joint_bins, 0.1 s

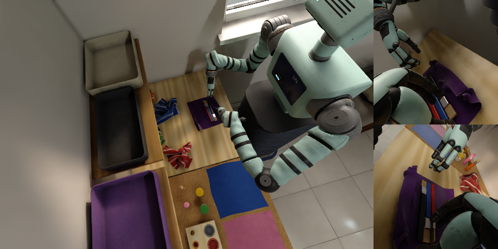R joints 1 13 9 127 95 -128 -4, 328 -221 72, 0 0 -100, 43 90 0, 36, tips 13 15 104, 18 64 106, 3 63 105. L joints 58 34 -73 114 75 -61 16, 325 -40 73, 0 0 -100, -3 100 0, 35, tips 12 -16 104, 18 -63 106, 3 -63 105. Torso joints 273. Base. Camera 568 332 955, -4 -40 -92, -96 25 -7

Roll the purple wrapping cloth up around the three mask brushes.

127 128 128 126 129 128 123 113 128 128 128 128 128 128 128 128 128 126 127 127 128 125 128 129 110 128 128 128 128 128 128 128 128 128 128 128 128 128
